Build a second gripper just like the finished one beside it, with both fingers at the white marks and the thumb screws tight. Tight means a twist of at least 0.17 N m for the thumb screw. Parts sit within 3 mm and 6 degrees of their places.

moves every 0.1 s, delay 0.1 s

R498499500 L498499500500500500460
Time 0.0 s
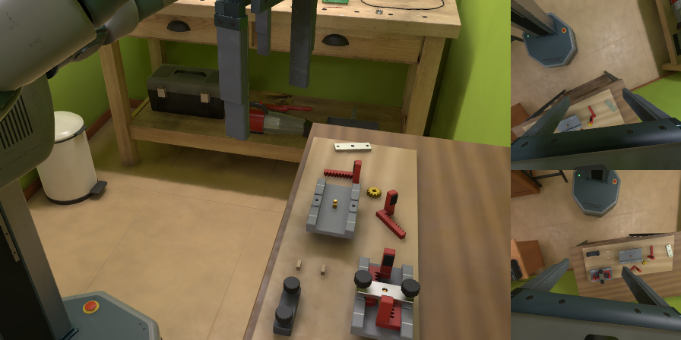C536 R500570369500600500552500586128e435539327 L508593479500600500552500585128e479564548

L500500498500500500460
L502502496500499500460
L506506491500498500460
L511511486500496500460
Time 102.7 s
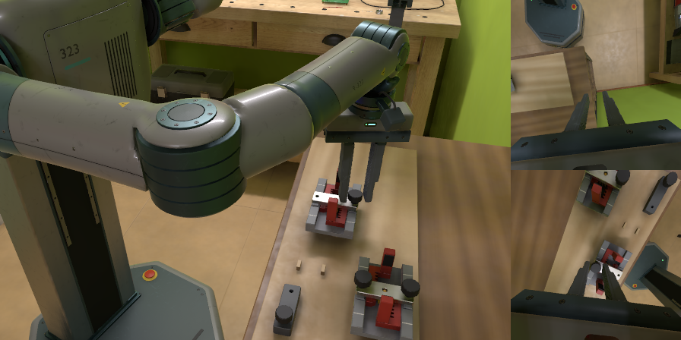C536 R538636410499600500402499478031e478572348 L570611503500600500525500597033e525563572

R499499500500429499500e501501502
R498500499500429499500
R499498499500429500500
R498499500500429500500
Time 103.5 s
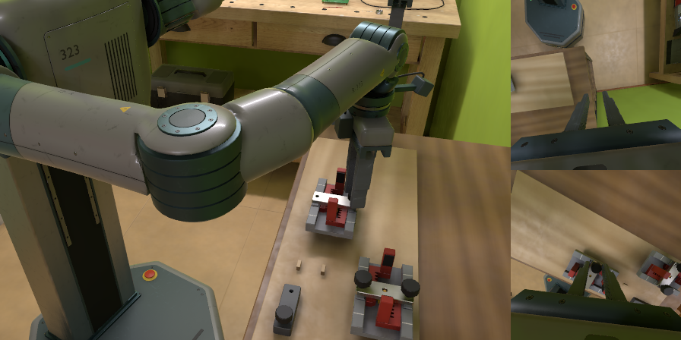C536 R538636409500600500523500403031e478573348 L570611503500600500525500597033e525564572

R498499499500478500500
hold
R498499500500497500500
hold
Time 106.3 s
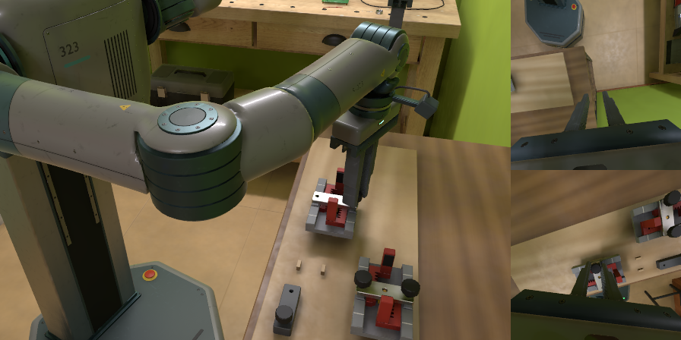C536 R538636409500600500421500439024e478572348 L570611503500600500525500597033e525563573

R499499501500570500500e501497503
R499499501500571500500
R498499500500571500500
R498499500500571500500
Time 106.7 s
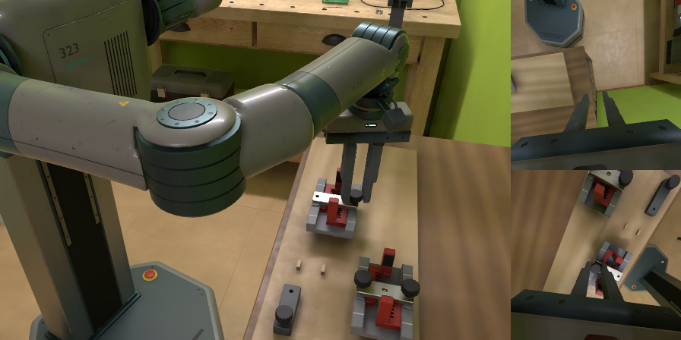C536 R538636410500600500401500516024e478571349 L570611503500600500525500597033e525564572

R498499500500571500500e500496501
R498499500500571500500
R498499500500571500500
R498499500500570500500e501496502
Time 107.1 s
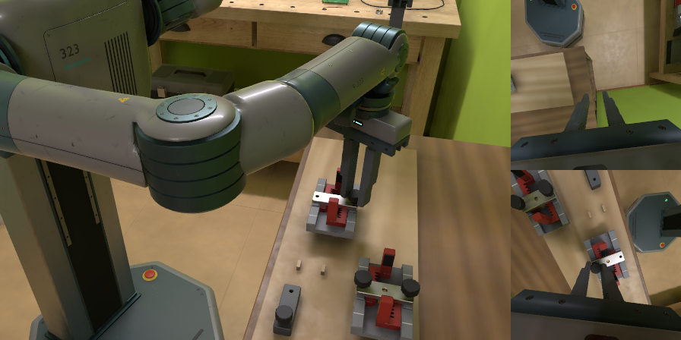C536 R538636410500600500445500583024e478570349 L570611503500600500525500597033e525564572

R498499500500570500500
R498499500500571500500
R498499500500571500500e500496502
R498498500501571500500
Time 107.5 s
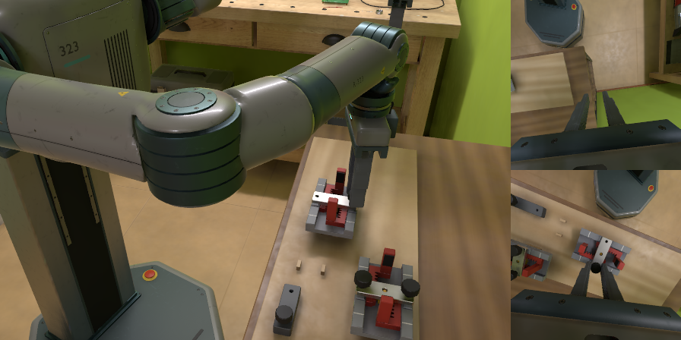C536 R538637410500600500523500597024e478568349 L570611503500600500525500597033e525563573

R498498500501571500500
R499498500500571500500
R499498499500571500500e501494502
R499499499500570499500
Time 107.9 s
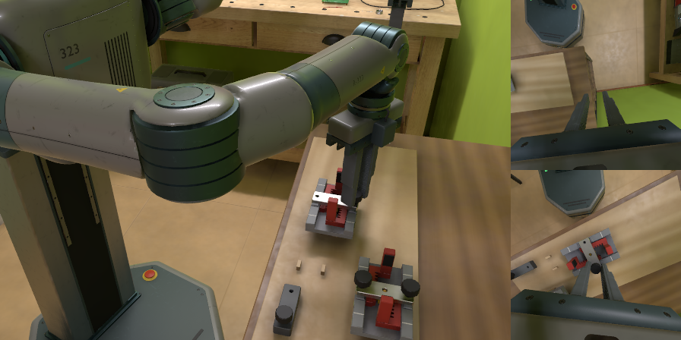C536 R538636410500600500587500550025e478567349 L570611503500600500525500597033e525564572

R499499499500561499500
R499499499500549500500
R498499500500531500500
R498499500500516500500
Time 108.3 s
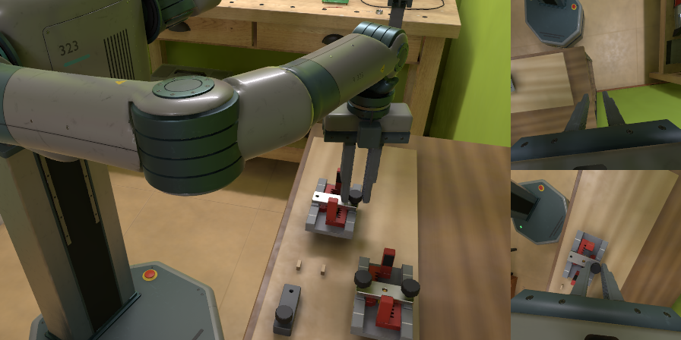C536 R538636409500600500599500485025e478565349 L570611503500600500525500597033e525563573

hold
hold
hold
hold
R498499499500500500495
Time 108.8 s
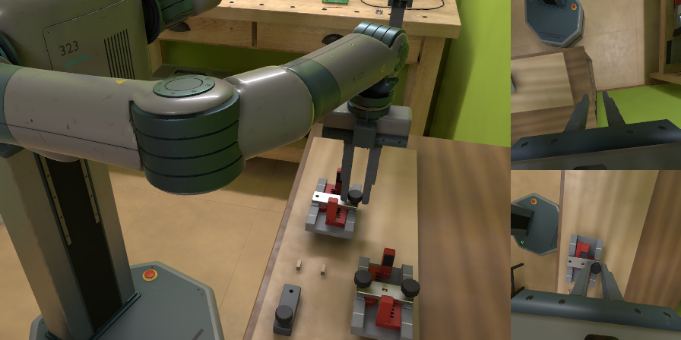C536 R538636409500600500597500476024e478565349 L570611503500600500525500597033e525563573

R498499499500501500500
R498499499500506500500
R499499499500511500500
R499499499500515500500
R499498500500515500500
R499498500500511500500
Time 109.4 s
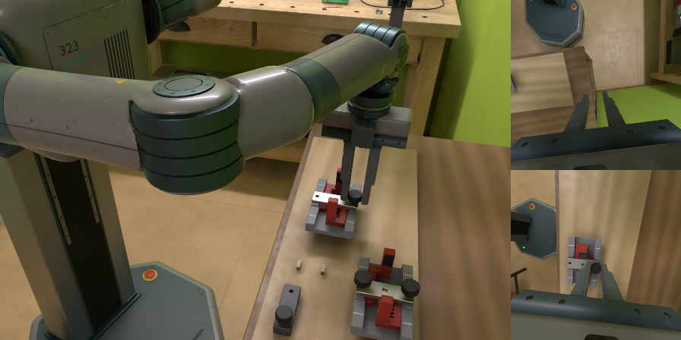C536 R538636409500600500594500465024e478565349 L570611503500600500525500597033e525563573

hold
R499498500500503500500
hold
hold
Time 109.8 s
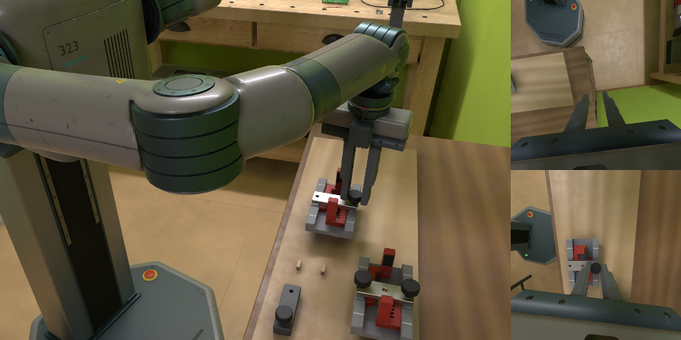C536 R538636409500600500591500459024e478565349 L570611503500600500525500597033e525563573

hold
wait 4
R499498500500500499515
R499498500500500499508
hold
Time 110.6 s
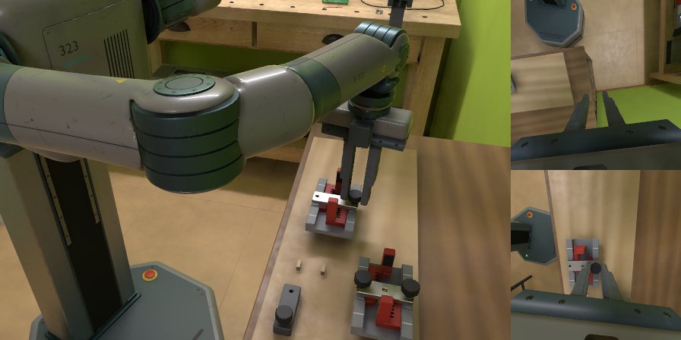C536 R538636409500600500591500458039e478565349 L570611503500600500525500597033e525563573

hold
R499500499500494500500
R499499500500482500500
R499499500500465500500
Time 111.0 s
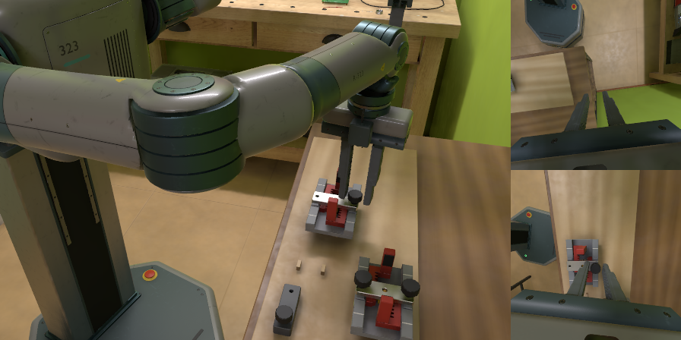C536 R538636409501600500592499462032e478565349 L570611503500600500525500597033e525563573

R498499500500449500500e502505502
R498499500500438500500
R499499500500432500500
R499499500500430500500e502506502
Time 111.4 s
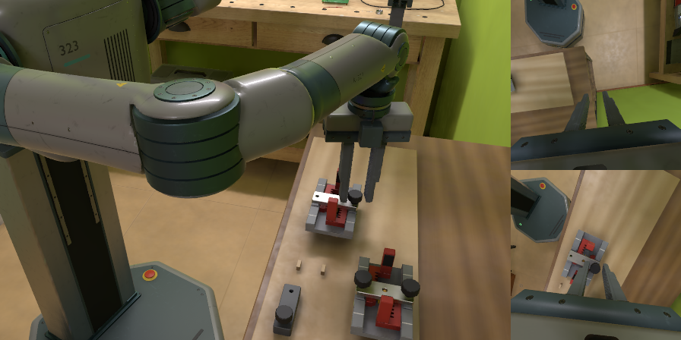C536 R538636410500600500598500519032e478567349 L570611503500600500525500597033e525563573

R498499500500429500500
R498499500500429500500
R498499500500430500500
R499499500500435500500e502503503
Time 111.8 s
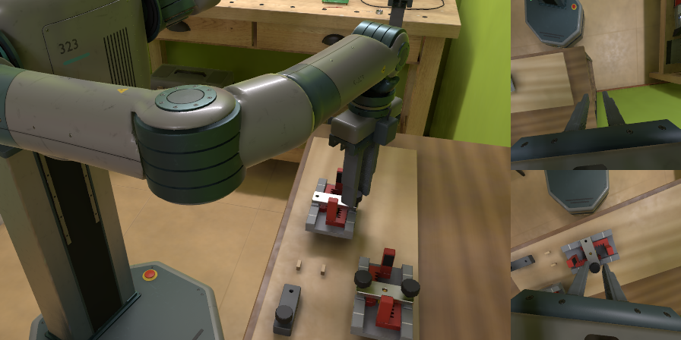C536 R538636410500600501553499585032e478569348 L570611503500600500525500597033e525562573

R499499499499445500500
R498499500499460500500
hold
R498499500500491500500
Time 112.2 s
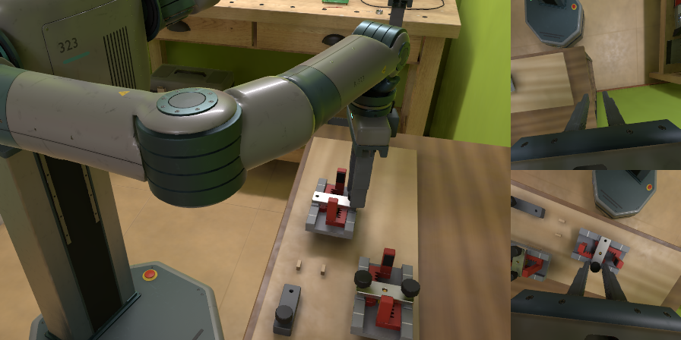C536 R538636410500600500495500600032e478569349 L570611503500600500525500597033e525562573

hold
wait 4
R499500499
hold
R498500499
